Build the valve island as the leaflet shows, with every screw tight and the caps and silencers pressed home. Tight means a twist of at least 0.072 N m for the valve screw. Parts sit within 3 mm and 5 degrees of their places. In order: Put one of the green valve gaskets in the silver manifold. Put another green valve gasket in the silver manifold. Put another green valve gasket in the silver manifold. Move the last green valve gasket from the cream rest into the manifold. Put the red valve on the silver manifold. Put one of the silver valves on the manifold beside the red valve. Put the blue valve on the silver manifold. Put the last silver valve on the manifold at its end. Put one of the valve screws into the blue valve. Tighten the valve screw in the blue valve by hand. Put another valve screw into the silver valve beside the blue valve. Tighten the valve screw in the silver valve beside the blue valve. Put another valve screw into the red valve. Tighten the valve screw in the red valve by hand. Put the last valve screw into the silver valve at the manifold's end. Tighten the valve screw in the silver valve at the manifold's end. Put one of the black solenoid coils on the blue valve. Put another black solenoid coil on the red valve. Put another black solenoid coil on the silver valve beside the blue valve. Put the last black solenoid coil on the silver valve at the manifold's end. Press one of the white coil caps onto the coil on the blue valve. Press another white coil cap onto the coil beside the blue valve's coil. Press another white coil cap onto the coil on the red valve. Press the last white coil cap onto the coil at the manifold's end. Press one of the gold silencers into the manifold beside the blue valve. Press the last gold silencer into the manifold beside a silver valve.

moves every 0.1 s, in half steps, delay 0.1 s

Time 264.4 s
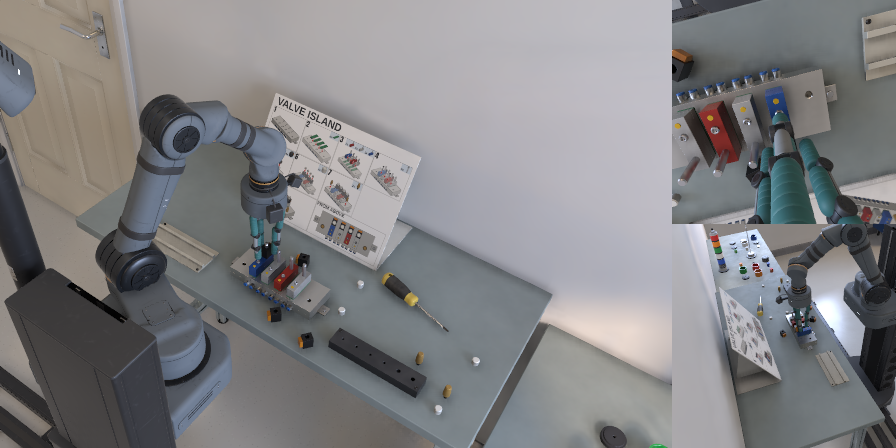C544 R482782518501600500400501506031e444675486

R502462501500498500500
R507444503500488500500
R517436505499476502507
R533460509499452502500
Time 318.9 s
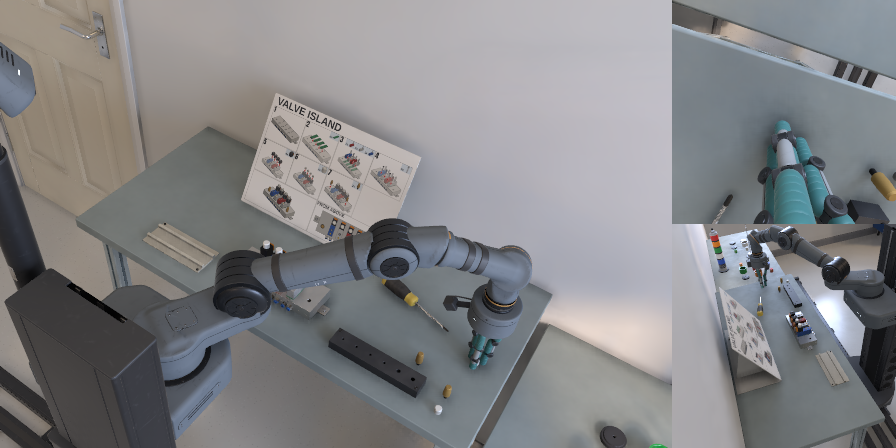C544 R602800461501600500546500411015e544715458

hold
R497484501
R490466504
R465454516500494500500
R439454529499486502500
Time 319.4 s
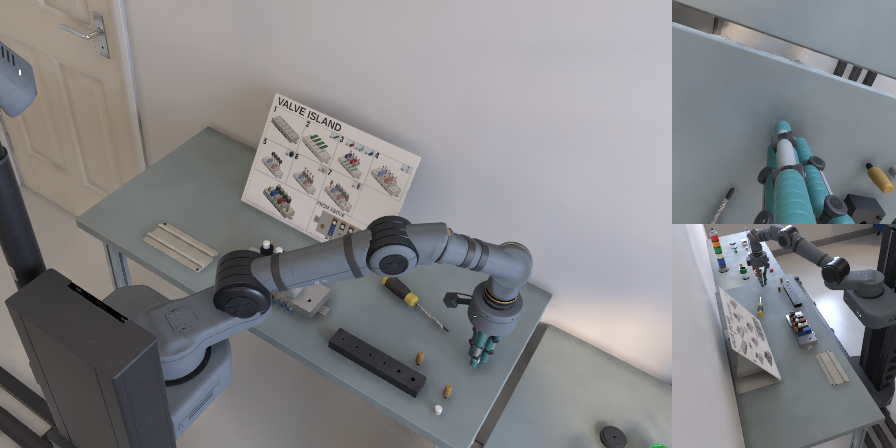C544 R601796461501600500546499411015e542712458

R420462539497480501500
R411472544499476502500
R407476544498474504500
R407478544498472504500
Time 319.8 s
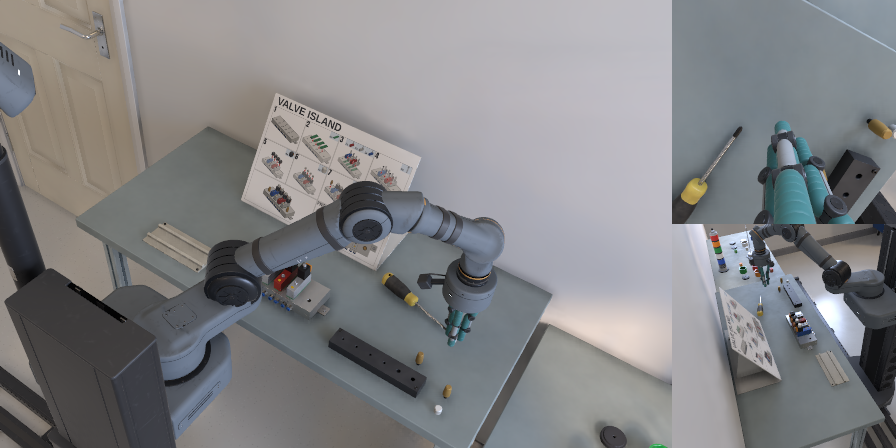C544 R586788469502600500558499418015e528698465

R407478544498472504500e421456535
R405478543499474502500
R405478543499474502500
R407478544498472504500
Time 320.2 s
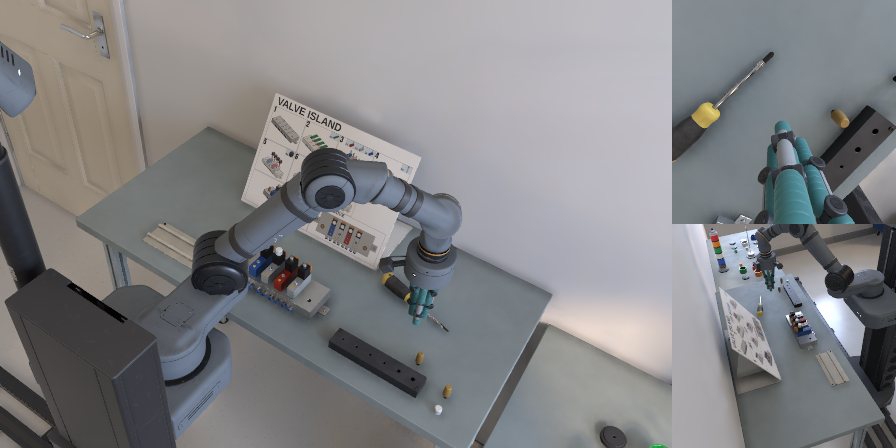C544 R566783478502600500573499432015e510687472

R408478545498472504500
R408478545498474504500
R407478544498474504500
R407478544499472502500
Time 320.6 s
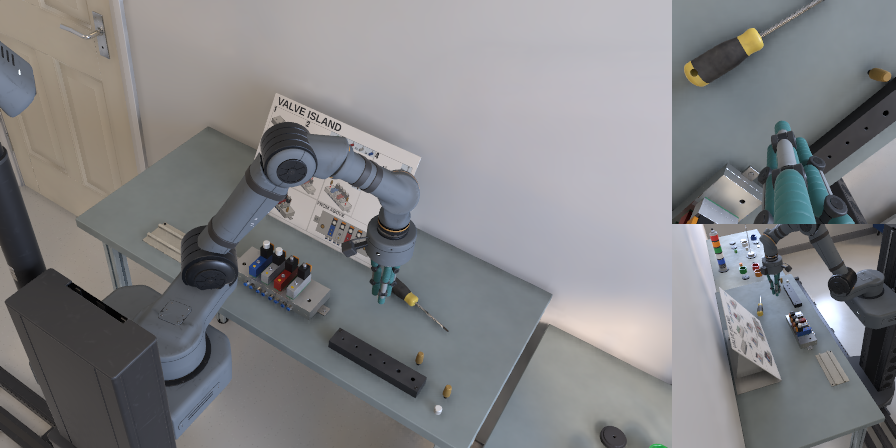C544 R543778489502600500586499450015e488677478

R407480544499472502500
R407480542499474502500
R407478544500474504500
R408478545500474504500
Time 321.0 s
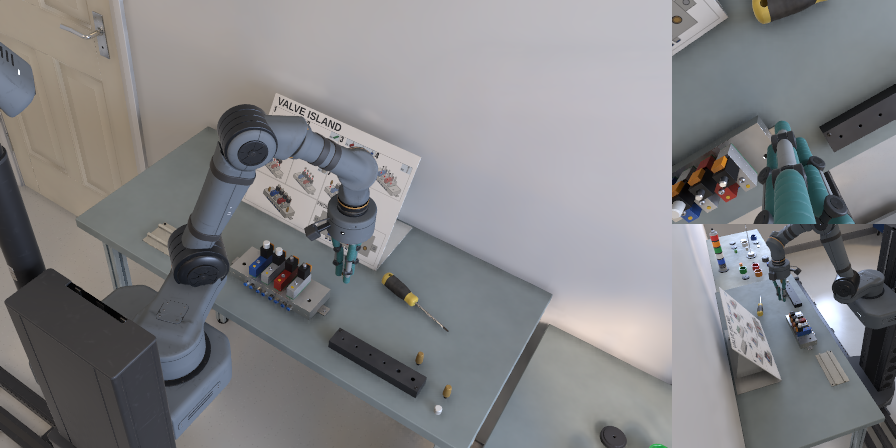C544 R526774497502600500594498466015e475673480

R409480543499472502500
R412486542499474502500
R424500538499482502500
R441514528499490502500
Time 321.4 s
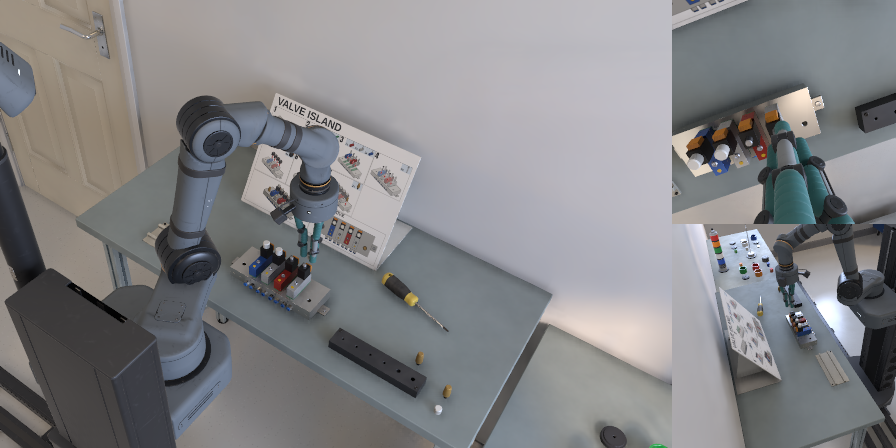C544 R506769506501600500599499486015e459671480

R467524517
R489522506502498501500
R497514501
hold
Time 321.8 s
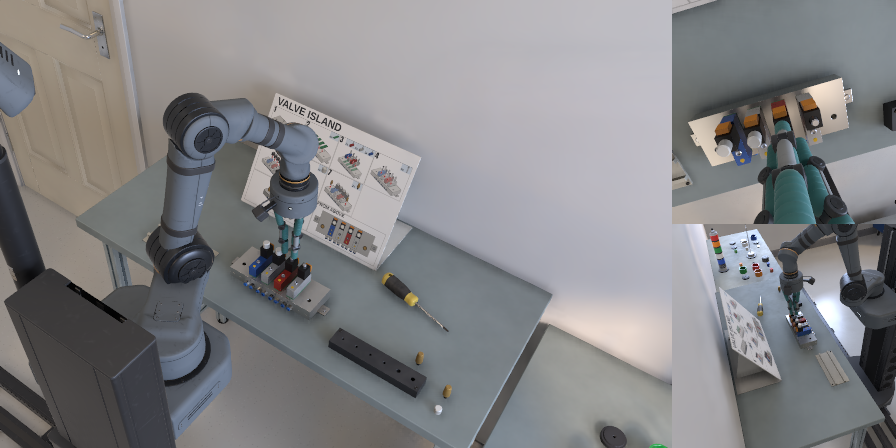C544 R498773511501600500600499490015e456671481

hold
hold
R500502500
R501508498
R501510498
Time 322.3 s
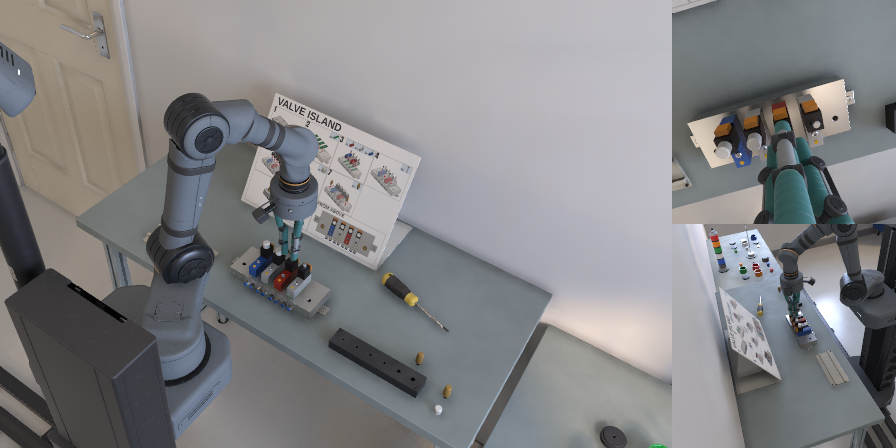C544 R498774511501600500600499491015e456671481

R500510500
R502508501
R500508500
R500506500
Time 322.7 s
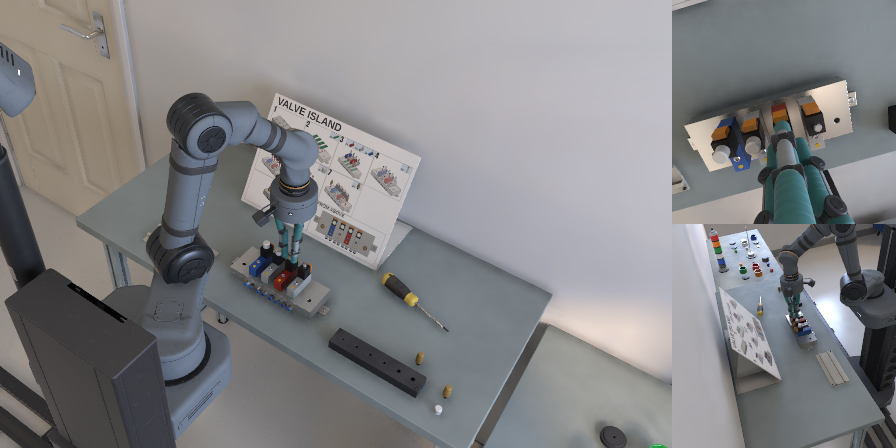C544 R498777511501600500600499491015e457671482

R500506500
R500506500
hold
hold
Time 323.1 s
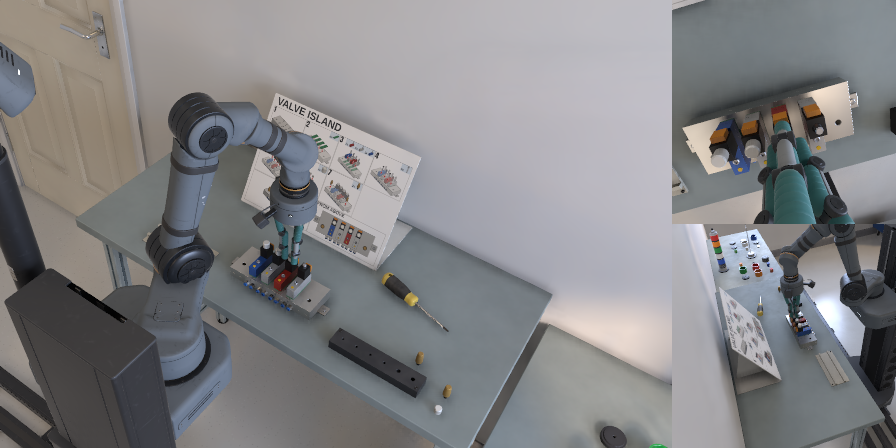C544 R498778511501600500600499491015e457671482

hold
R500504500
R500510500
R500512500
R500514500
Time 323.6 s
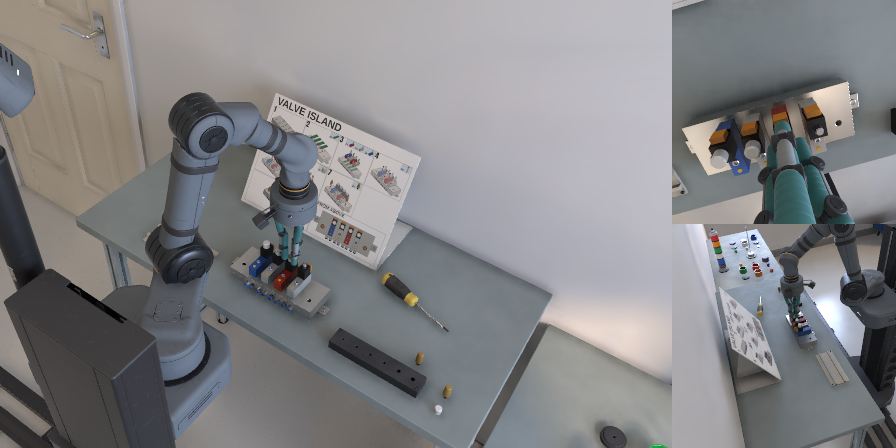C544 R498778510501600500600499491015e458671483

R500514500
R500514500
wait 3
R500508500
R500504500
R500500500
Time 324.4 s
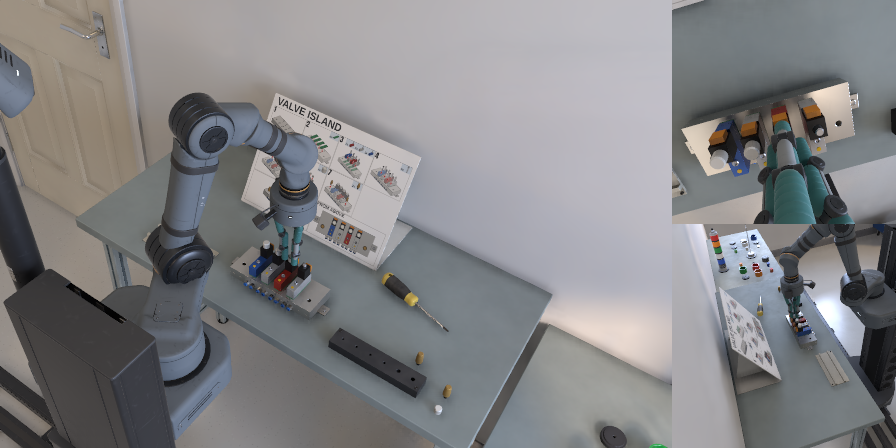C544 R498778510501600500600499491015e458671483

R500496500
hold
hold
R500500500
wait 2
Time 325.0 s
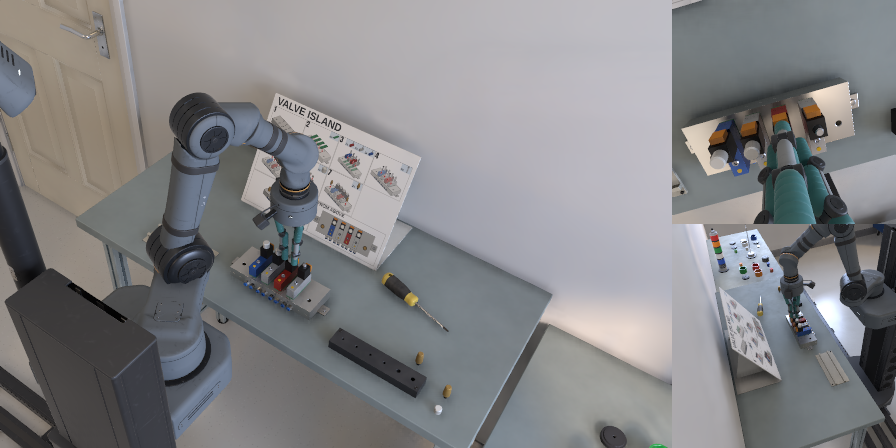C544 R498778510501600500600499491015e458671483

hold
R500500500500500500510
R500500500500500500507
hold
hold
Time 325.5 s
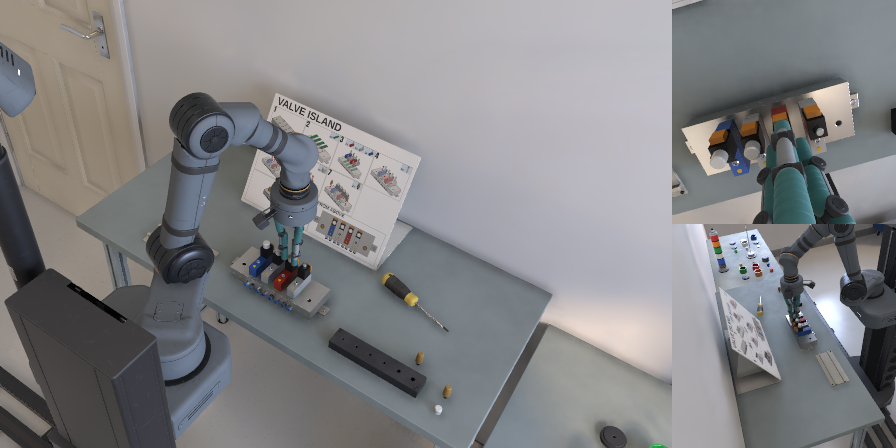C544 R498778510501600500600499491024e458671482

hold
hold
hold
hold
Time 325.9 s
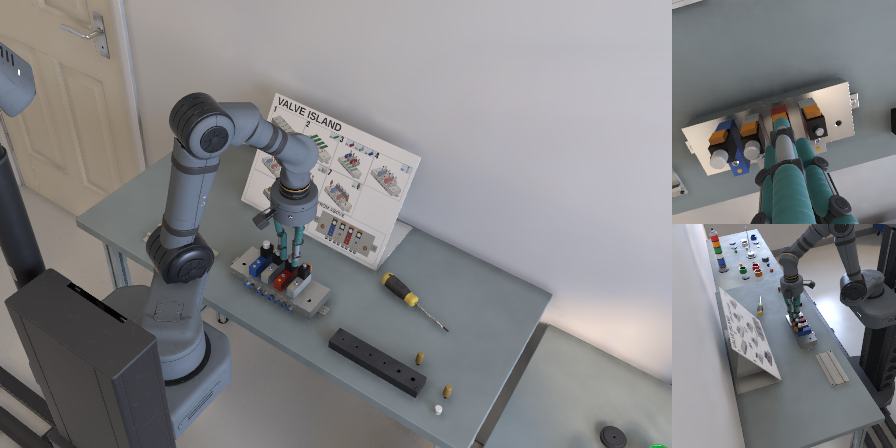C544 R498778510501600500600499491022e458671483

R501480498
R507462492500502500506
R530460469500504500500
R555472445500506500500
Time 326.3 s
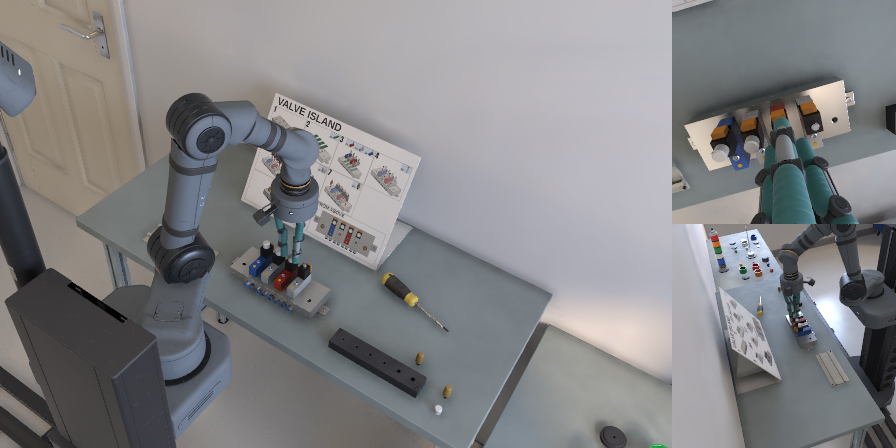C544 R499773509501600500599499490024e456670480

R572490430499510502500
R578504426499514502500
R578510424500514500500
R576512423498514499500
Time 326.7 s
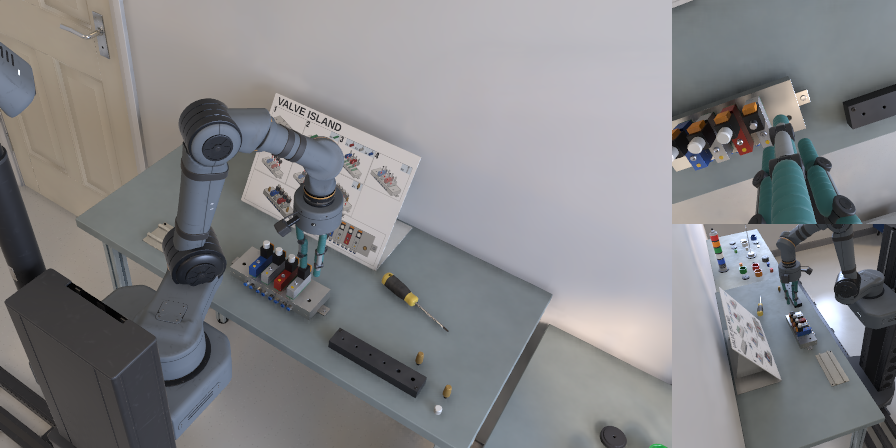C544 R512771496500600501599500483028e463670477

R575510422498514499500
R577510423500514500500
R577510421501514498500
R577510423499514497500
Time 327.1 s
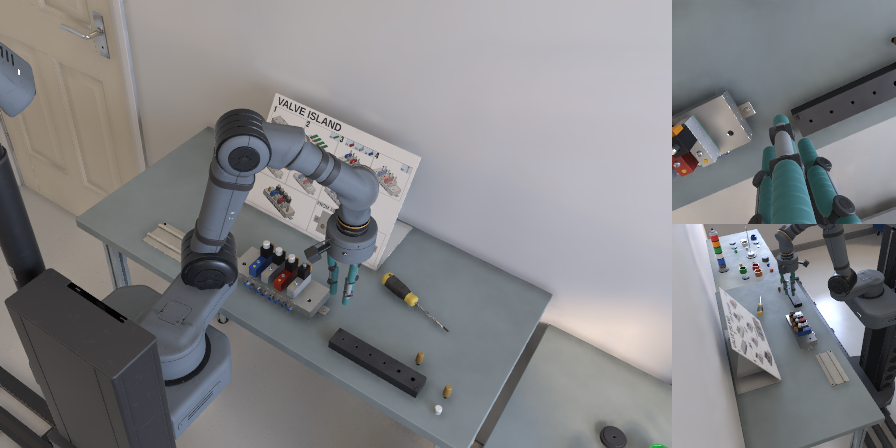C544 R529773479500600500596500473028e478672472

R577510423499514497500
R577512423498514499500
R576512423498514499500
R578510424501514498500
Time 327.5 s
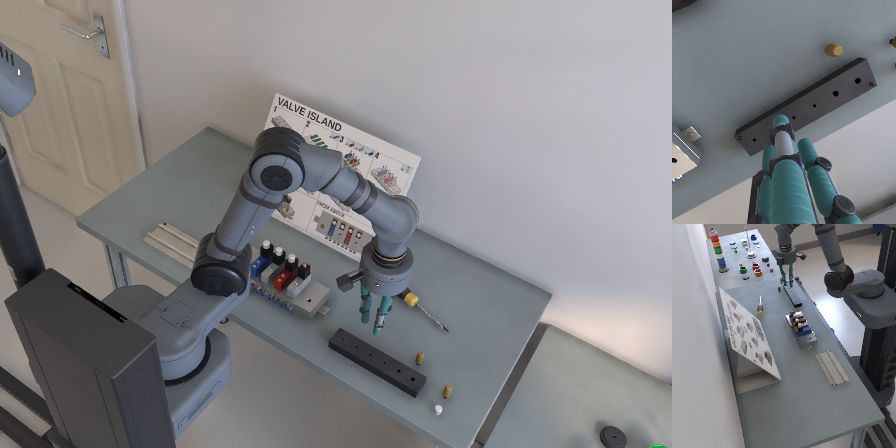C544 R546776462500600500593500463028e494675464

R578510426501514498500
R576510423499514497500
R577512423499514497500
R575516427501512498500e562540454
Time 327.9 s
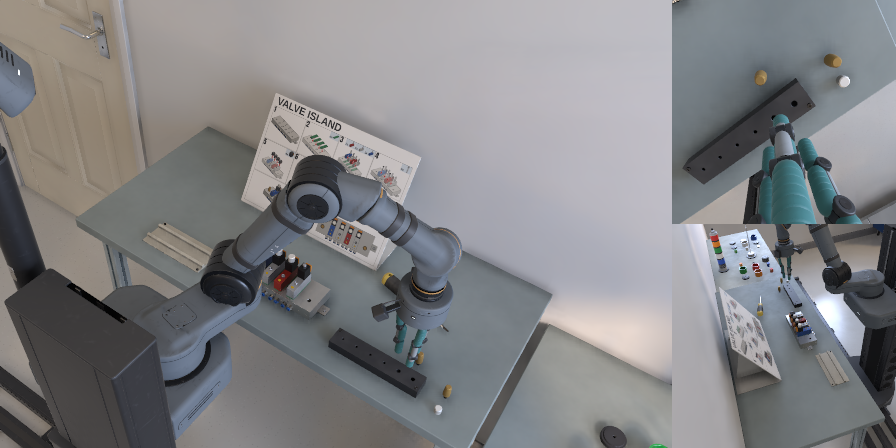C544 R563778445499600500588501453028e510681454

R564524438501510498500
R550530451499508497500
R531530472
R513524488
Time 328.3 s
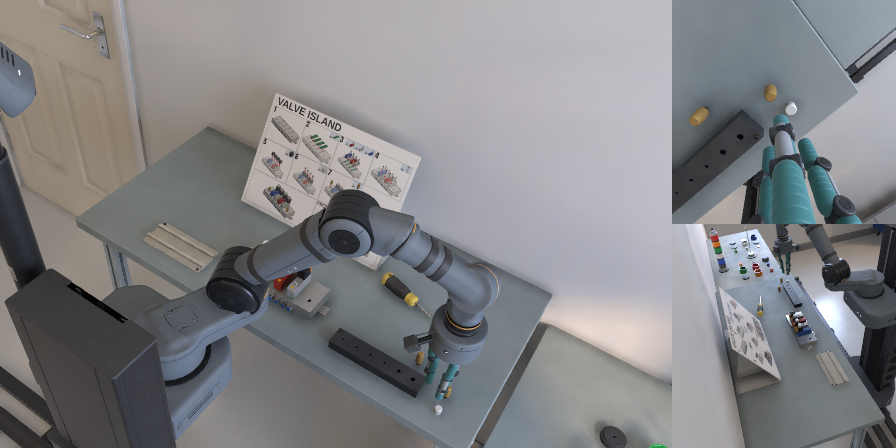C544 R577784430499600500584501446028e525690444

R503514499
hold
hold
hold
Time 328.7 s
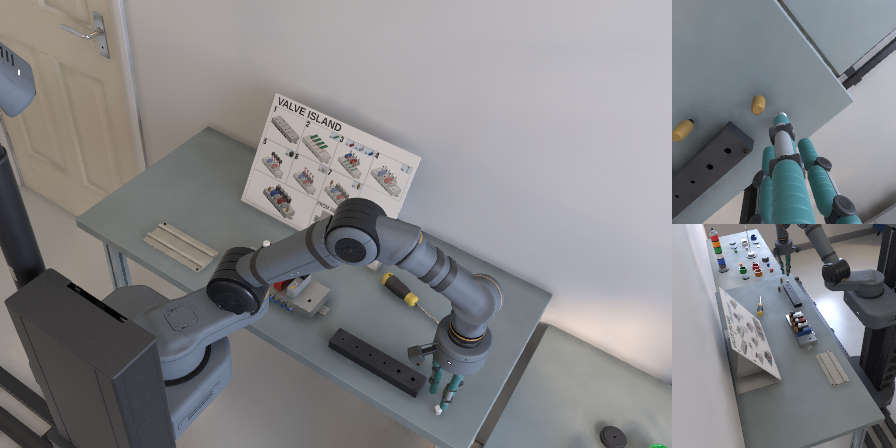C544 R578786429500600500584500446028e525691443

R500510500
R499520502
R499528502
R500528500
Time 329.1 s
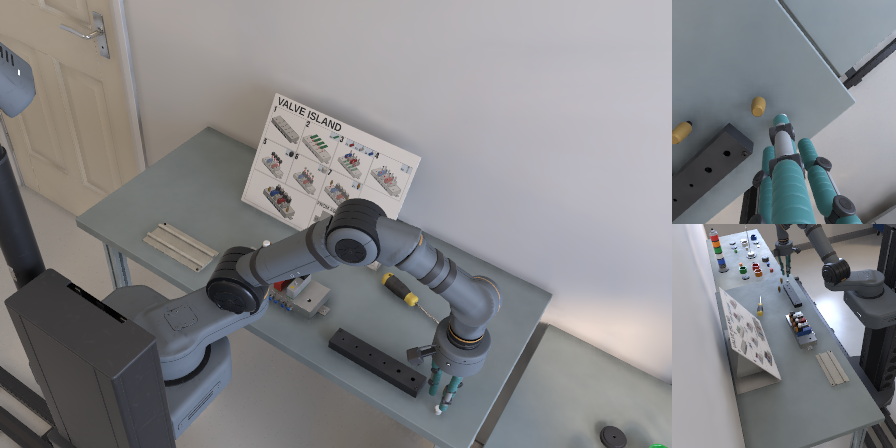C544 R578788430500600500584500446028e526692444

R500524500
R500516500
hold
R500502500
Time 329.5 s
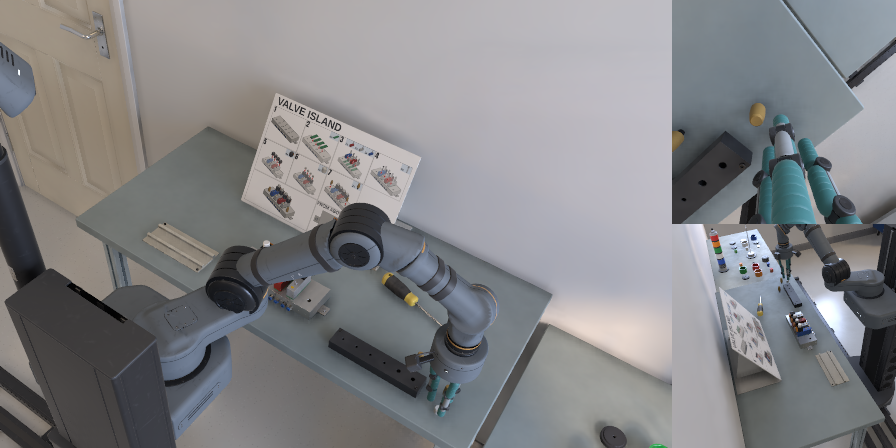C544 R578793429500600500584500446028e527694443

hold
hold
R500508500
R500516500
R500522500
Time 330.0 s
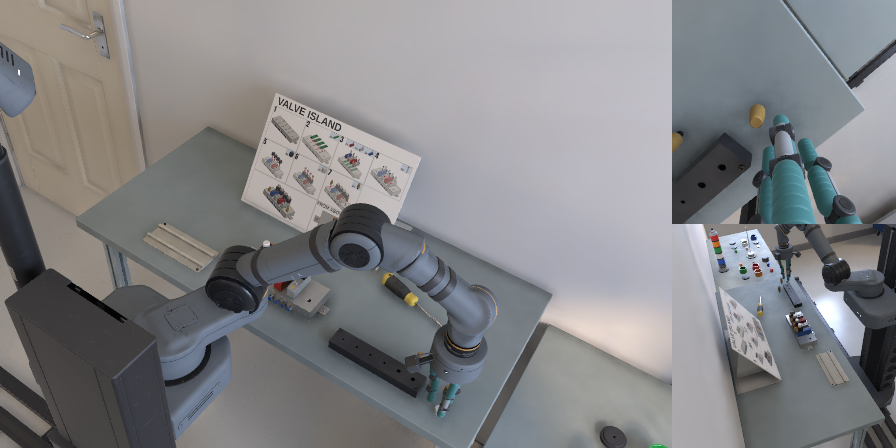C544 R578794430500600500584500446028e527694443

R500522500
R500518500
R500512500
R500506500
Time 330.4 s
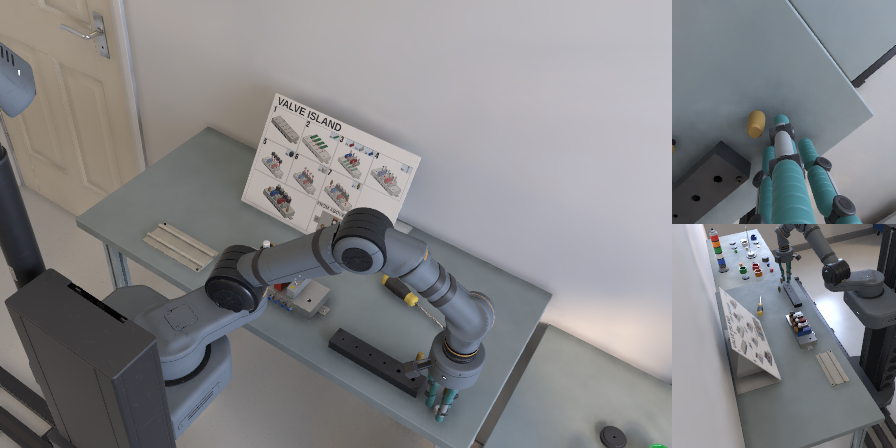C544 R578799430500600500584500446028e529696443

hold
hold
R499500502500500500472
hold
R500500500
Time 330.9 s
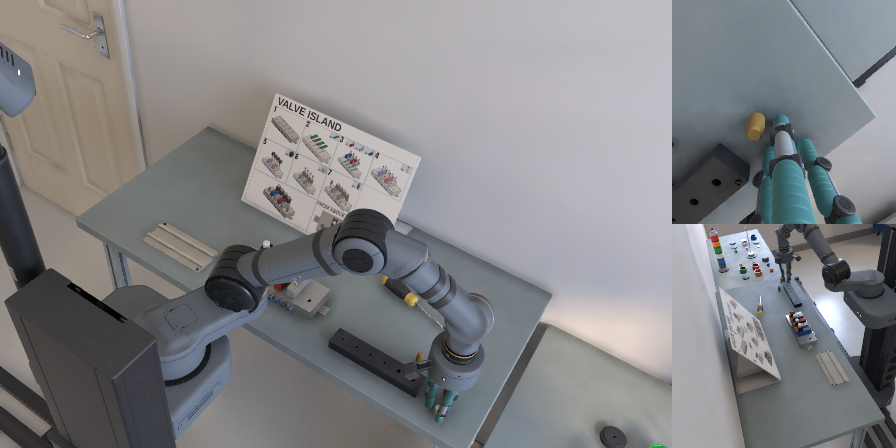C544 R578800430500600500584500446026e529697443

hold
hold
hold
hold
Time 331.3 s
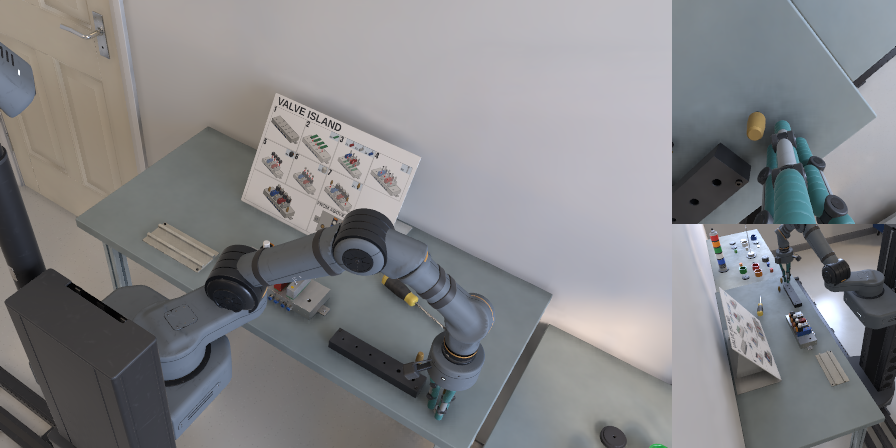C544 R578800430500600500584500446015e529697443

hold
hold
hold
R500482500
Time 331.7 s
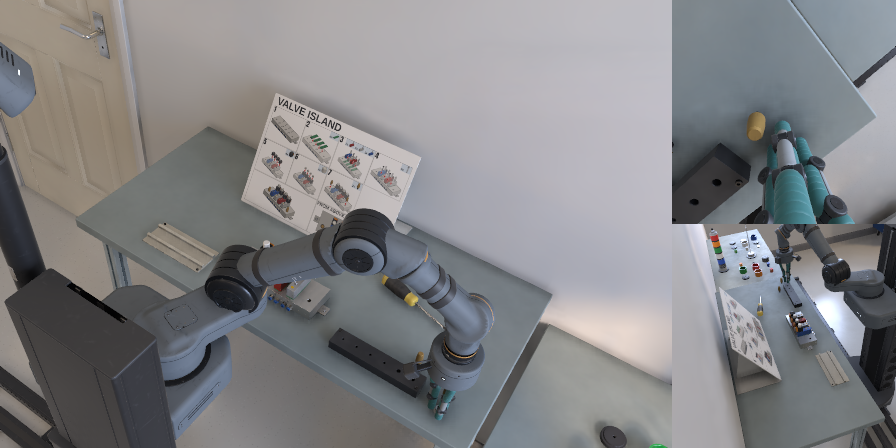C544 R578800430500600500584500446015e529697443

R499460502
R489436511500498500500
R478424521500496500500
R456438545500490500500
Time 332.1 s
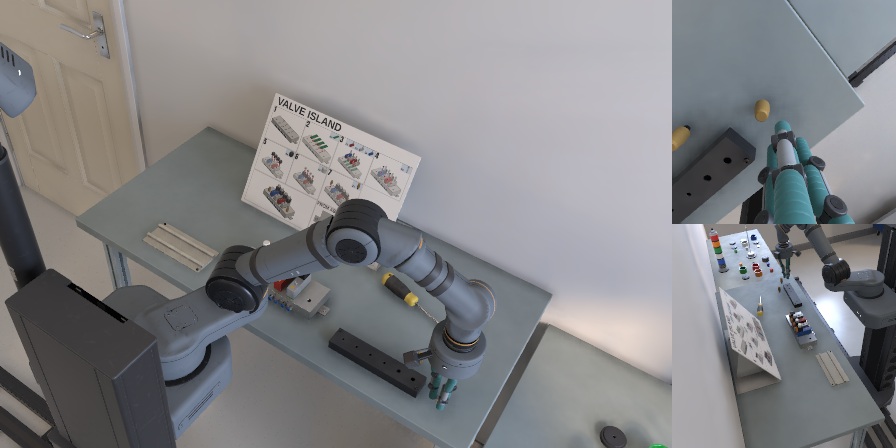C544 R576787432501600500585499447015e523690445

R436460567499482502500
R427474578499478502500
R425480579499476502500
R423482577500476504500
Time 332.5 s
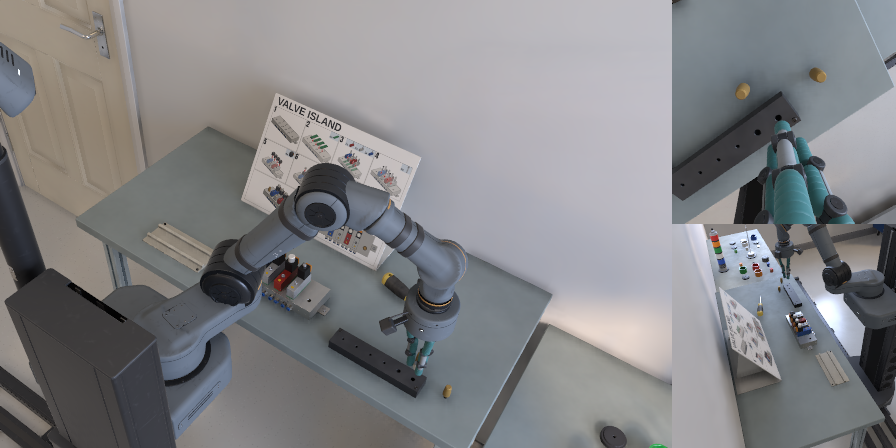C544 R561780448502600500592498461015e508680456

R423482577500476504500
R425484578501476503500
R425484579499476502500
R423482579499476502500
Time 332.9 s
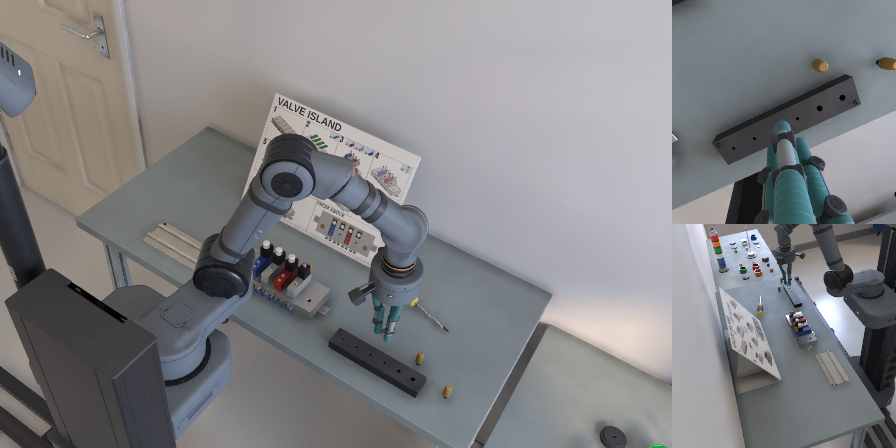C544 R547777462502600500597498476015e496676463

R423482577501478503500
R425484578501478503500
R425484578499476502500
R425482578499476502500
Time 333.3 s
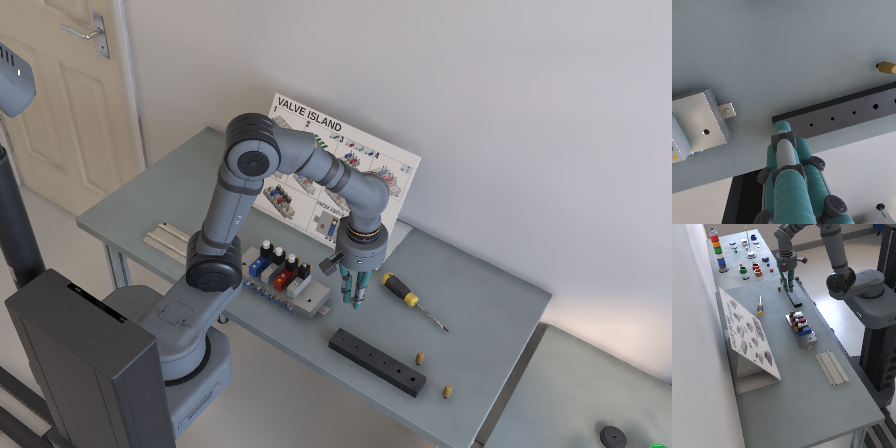C544 R531773479501600500600498493015e480672471

R425482578501476503500
R425484578501478503500
R429488575501478503500e446500521
R437502565502482501500e459502520
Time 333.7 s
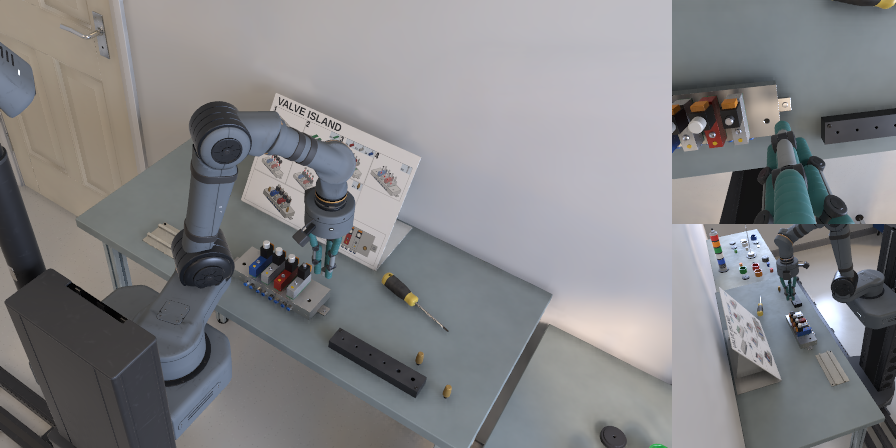C544 R514769496501600500599499510015e466670475

R449516551500488500500
R473524530
R490526513
R497516503
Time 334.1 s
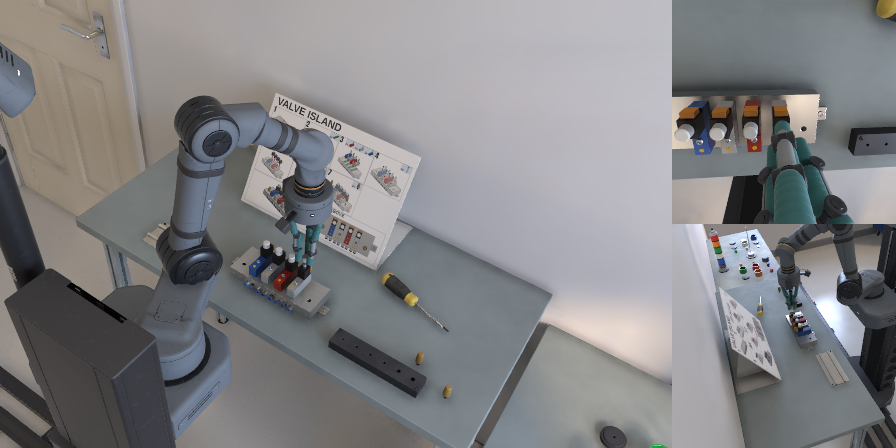C544 R505773506501600499598499518015e460671480

hold
hold
hold
hold
R502502501
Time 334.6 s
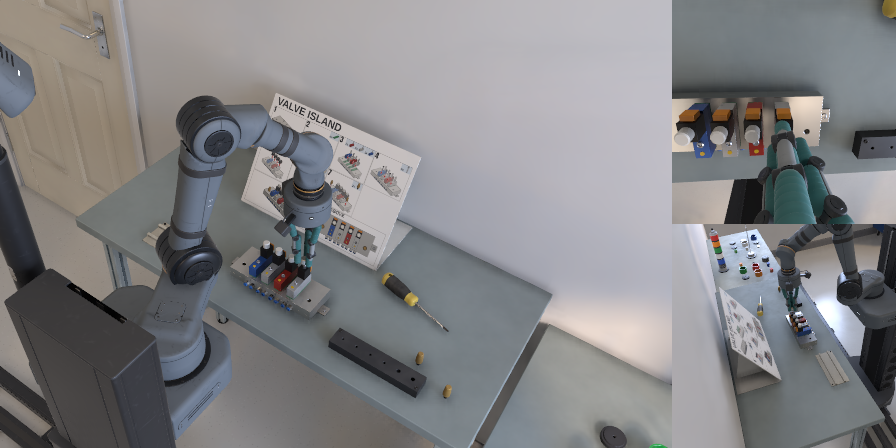C544 R505774506501600500598499518015e461671480

R503504499
R503508499
R503510499
R500508500
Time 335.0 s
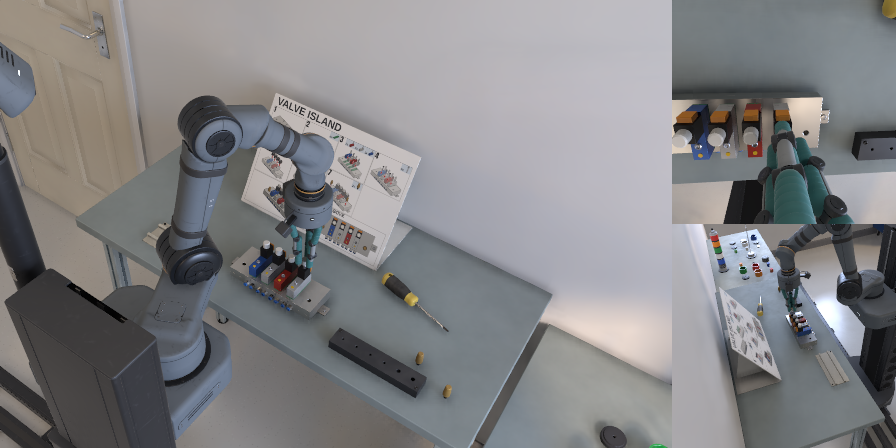C544 R506775506501600500598499518015e462671480

R500508500
R500508500
R500508500
R500508500
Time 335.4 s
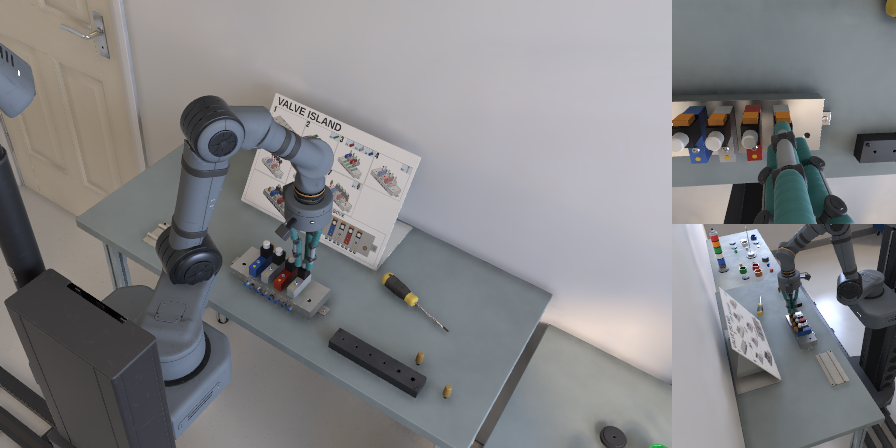C544 R506777505501600500598499518015e462671481

hold
hold
R500506500
R500510500
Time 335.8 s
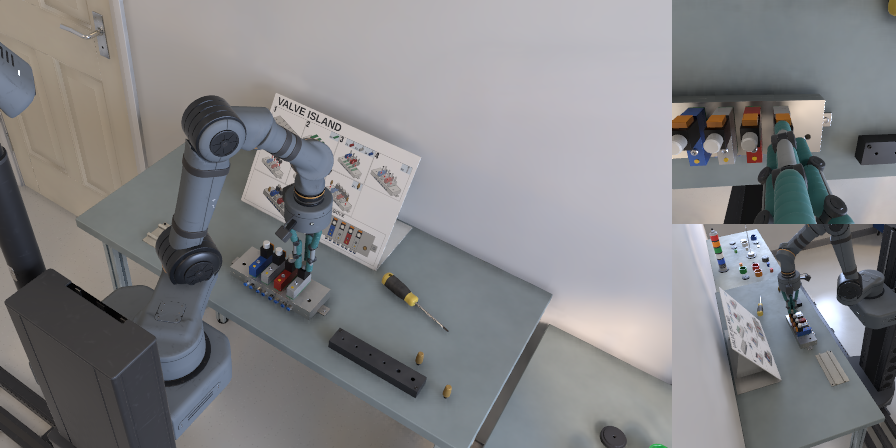C544 R506778505501600500598499518015e463671481

R500512500
R500514500
R500516500
hold
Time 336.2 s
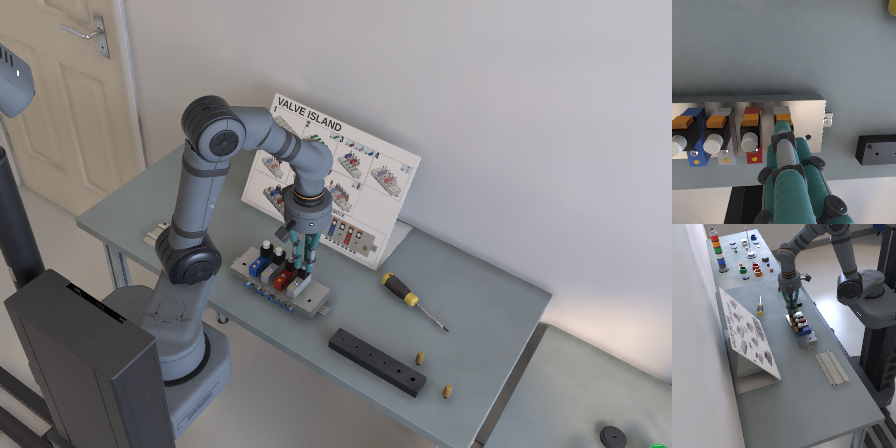C544 R506778505501600500598499518015e463671481

hold
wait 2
R502510501
R502504501
R502500501
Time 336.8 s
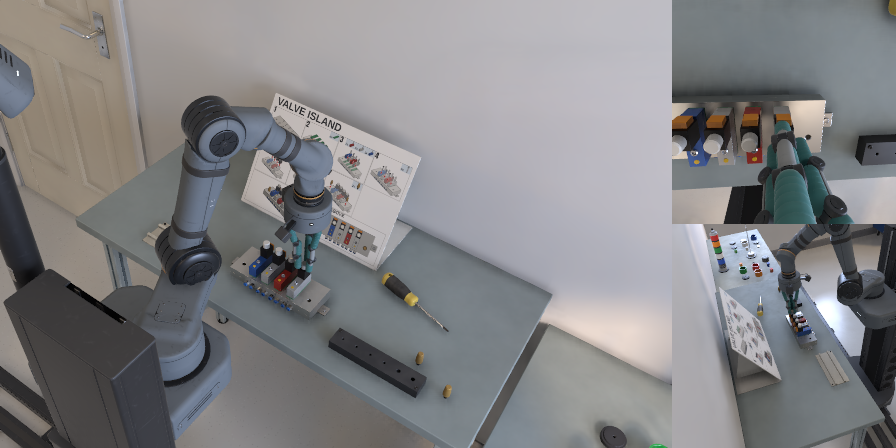C544 R506778505501600500598499518015e463672481

R502498501
hold
hold
R500500500
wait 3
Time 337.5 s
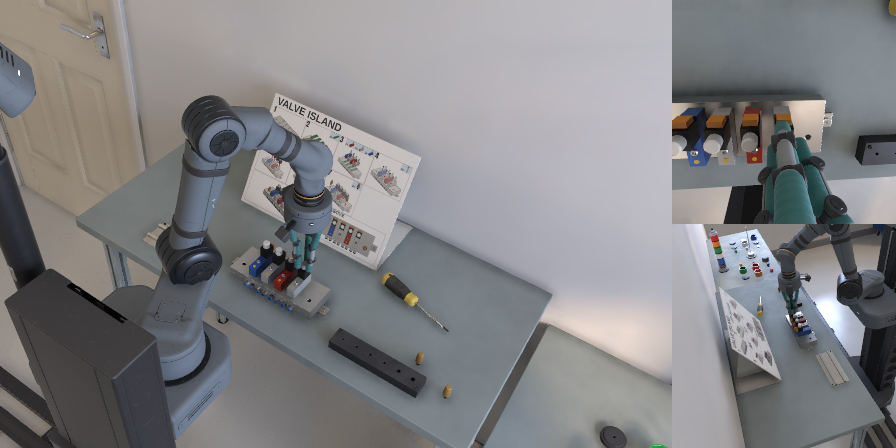C544 R506778505501600500598499518015e463672481

R500500500500500500510
R500500500500500500507
hold
hold
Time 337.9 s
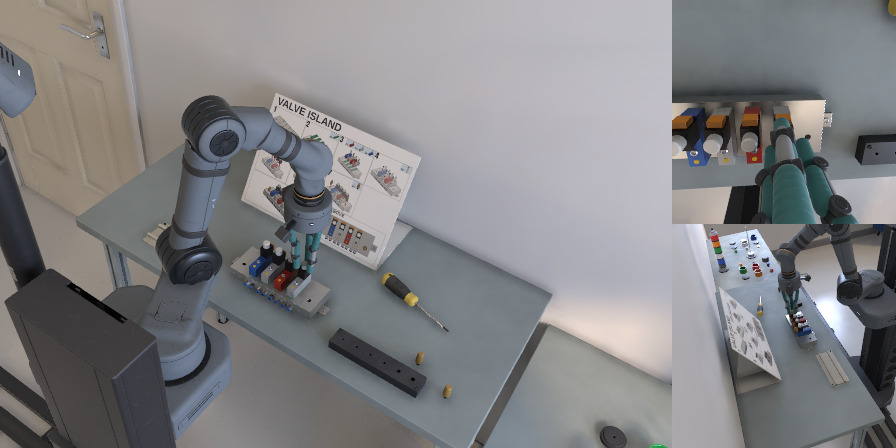C544 R506778505501600500598499518022e463671481

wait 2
R503480497
R512462492500500500506
R538464475
R564478453
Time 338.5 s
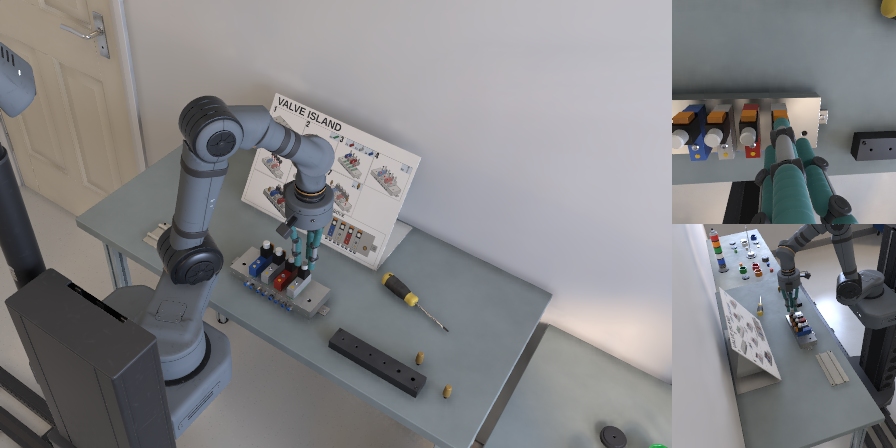C544 R507774505501600500598499518022e461671480

R585496440501502503500
R588508437
R589514435500502500500
R589516435
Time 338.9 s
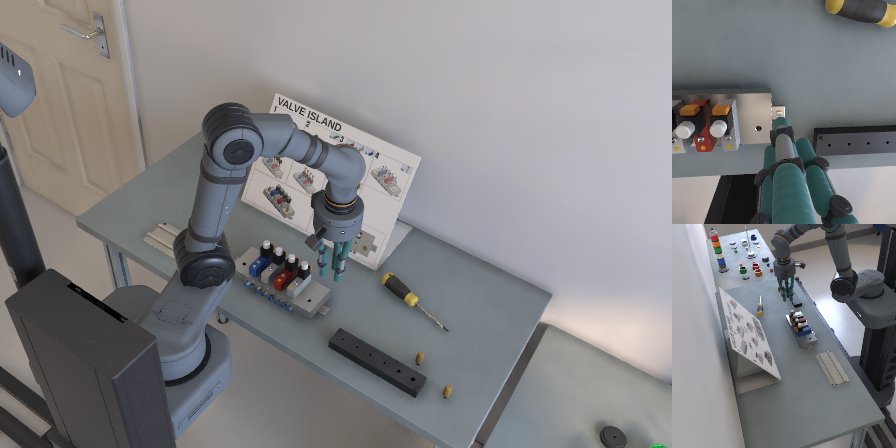C544 R523772493500600500599500517026e473672476

R589516435499504497500
R589516435
R589516435
R589516435501502498500
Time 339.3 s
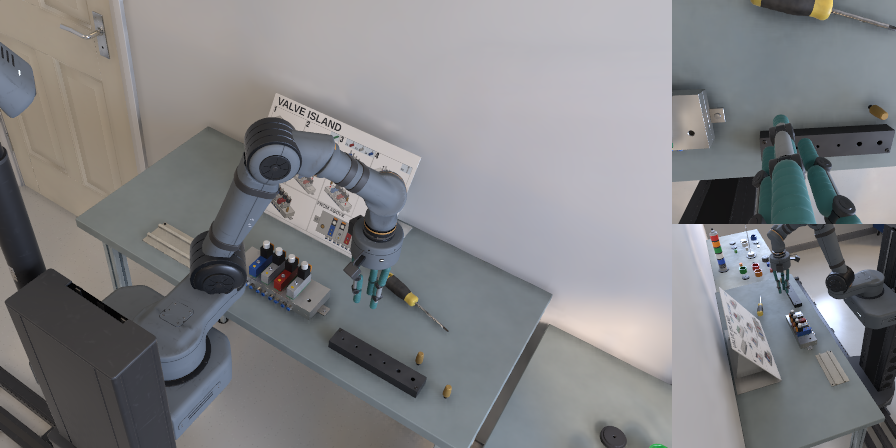C544 R545776477500600500599500515028e495676469

R589516435
R586518438501502498500
R575526448
R558534459499502497500
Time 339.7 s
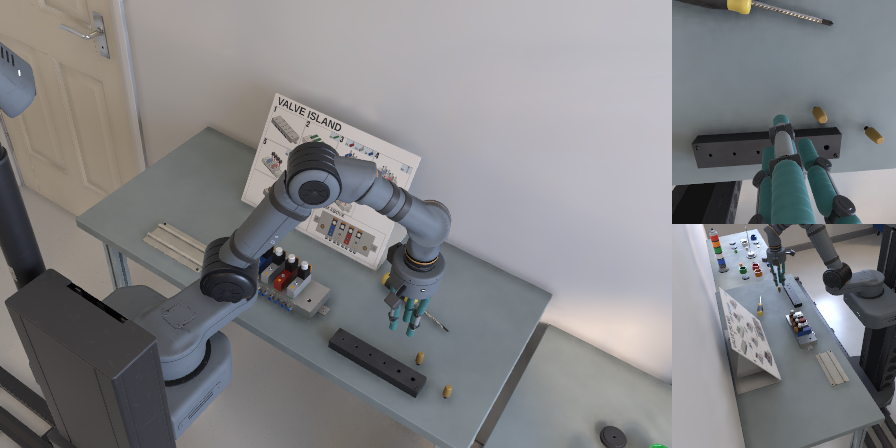C544 R562779464500600500599500514028e508681463

R536532476
R516526492
R504514500
R500504500
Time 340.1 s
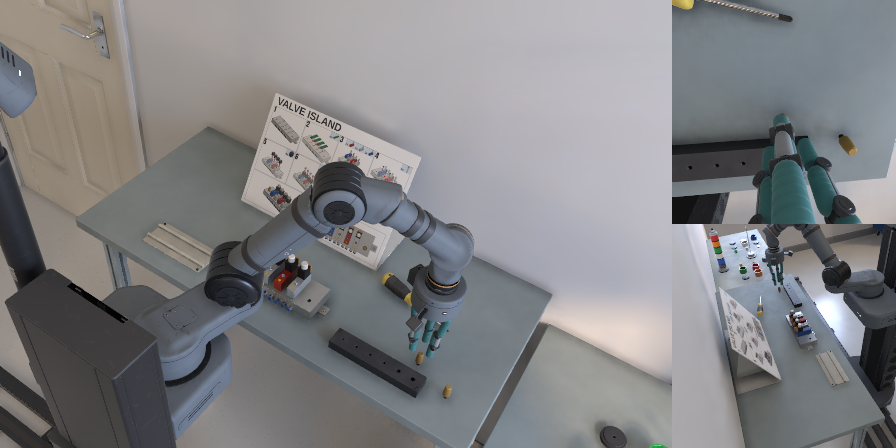C544 R570786458500600500599500513028e518686459

hold
hold
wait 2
R499500502
hold
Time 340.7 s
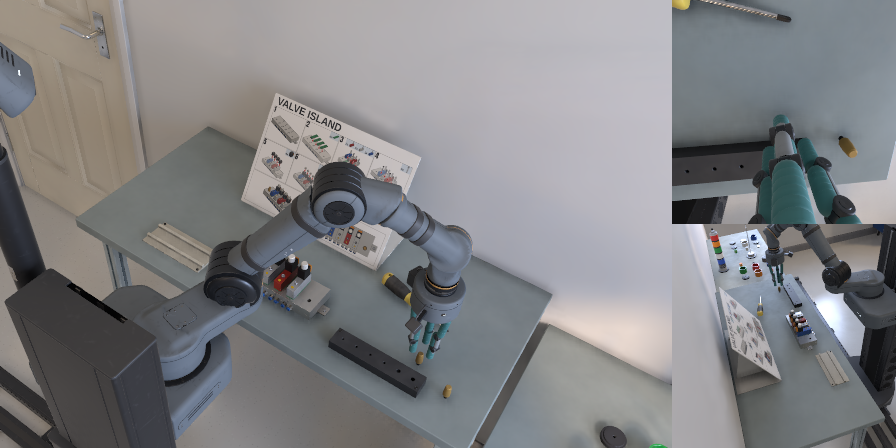C544 R570786458501600500599499513028e518686459

hold
hold
R498510499
R498518499
R500524500e505514504
